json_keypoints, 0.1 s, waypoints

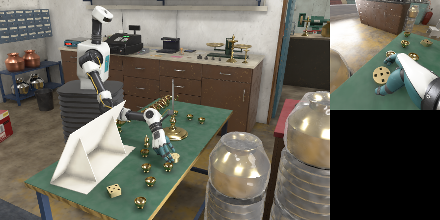R 593 -637 27, 54 -4 -84, -7 -100 0, 84, tips 15 -3 124, 24 96 125, 6 96 125, -10 40 66, -22 39 60. Base. Camera 685 -1834 740, -10 92 -37, 100 10 -1
{"arm": {"points": [528.5, -631.6, 128.0, 597.3, -585.0, 27.0, 589.6, -688.6, 27.4], "thumb": [14.8, -2.8, 124.3], "index": [23.9, 95.8, 125.1], "middle": [6.3, 96.1, 125.1], "ring": [-10.3, 40.1, 65.7], "little": [-21.7, 38.6, 59.8]}, "base": [0.0, 0.0, 0.000]}

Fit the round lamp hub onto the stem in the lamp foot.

{"arm": {"points": [533.7, -631.7, 120.1, 602.8, -585.6, 19.1, 594.9, -689.1, 19.8], "thumb": [14.8, -2.7, 124.3], "index": [23.9, 96.0, 125.1], "middle": [6.3, 96.3, 125.1], "ring": [-10.4, 40.0, 65.6], "little": [-21.3, 39.1, 59.5]}, "base": [0.7, 0.3, 0.000]}
